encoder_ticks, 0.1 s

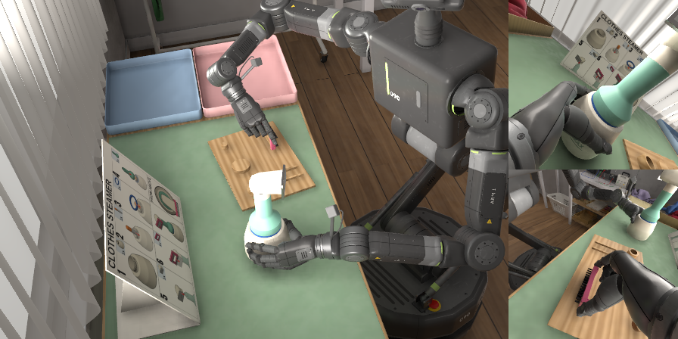R joints 72 78 -73 104 125 -77 -53, 348 -309 53, -36 8 -93, 22 98 0, 64, tips 15 -8 124, 15 99 126, 6 44 75, -10 40 66, -22 39 59. L joints 32 26 -31 98 56 -27 59, 583 36 60, 17 -95 -26, -98 -17 -1, 96, tips 16 18 120, 22 -100 126, 5 -101 127, -12 -103 122, -28 -98 106. Torso joints 193. Base. Camera 1044 879 1192, -34 -64 -68, -83 54 -9
2867,2939,1217,3233,3475,1177,1447,64,15,-8,124,15,99,126,6,44,75,-10,40,66,-22,39,59,2414,2342,1696,3159,2680,1736,2724,96,16,18,120,22,-100,126,5,-101,127,-12,-103,122,-28,-98,106,193,0,0,2048

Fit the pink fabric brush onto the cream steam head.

2867,2939,1217,3232,3474,1177,1449,60,15,-2,124,15,98,125,6,43,74,-10,40,66,-21,39,59,2412,2338,1696,3159,2674,1730,2731,88,14,4,124,20,-86,129,4,-92,126,-11,-96,123,-28,-98,106,193,0,0,2048
